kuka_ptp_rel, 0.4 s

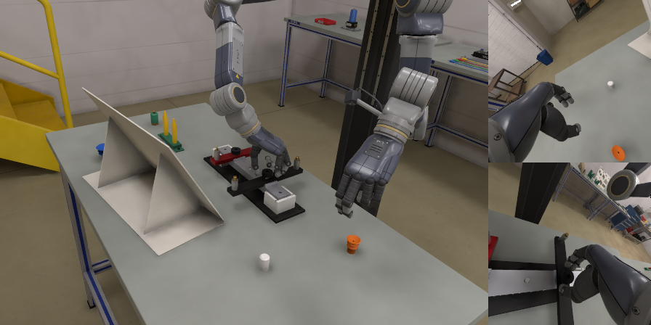R joints -10 77 -130 49 -30 61 62, 379 74 84, 1 1 -100, -87 49 0, 37, tips 15 21 124, 24 73 125, 6 73 125, -10 40 66, -21 39 60. L joints 70 12 -36 109 18 -83 -15, 422 398 195, 0 0 -100, -97 -24 0, 44, tips 15 -17 124, 23 -76 126, 6 -76 125, -10 -40 66, -21 -39 59. Torso joints 770. Base. Camera 962 791 635, -50 -71 -50, -83 55 5

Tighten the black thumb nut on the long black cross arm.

R: PTP_REL {A1 -18.64, A2 -4.48, A3 2.53, A4 -22.27, A5 -15.10, A6 26.82, A7 -35.63}
L: PTP_REL {A1 -0.08, A2 -0.02, A3 -0.08, A4 0.17, A5 -0.13, A6 -0.09, A7 0.16}
L: GRIP(44.6)
